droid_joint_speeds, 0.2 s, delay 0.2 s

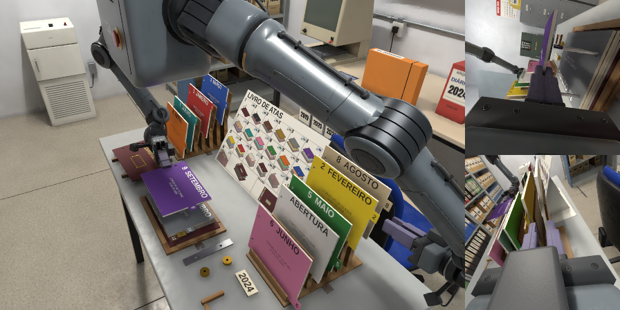R joints 51 62 -112 40 -15 109 29, 340 -502 217, -3 99 -14, 98 0 -21, 17. L joints -21 46 -49 89 -52 43 61, 14 90 113, -14 -99 0, 0 0 -100, 4. Torso joints 594. Base. Camera -231 -797 773, 40 72 -57, 88 -48 0

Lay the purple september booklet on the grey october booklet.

[0.00, 0.00, 0.00, -0.01, 0.00, 0.00, 0.00, 0.82, 0.00, 0.00, 0.00, 0.00, 0.00, 0.00, 0.00, 1.00, 0.000, 0.000, 0.000, 0.00]
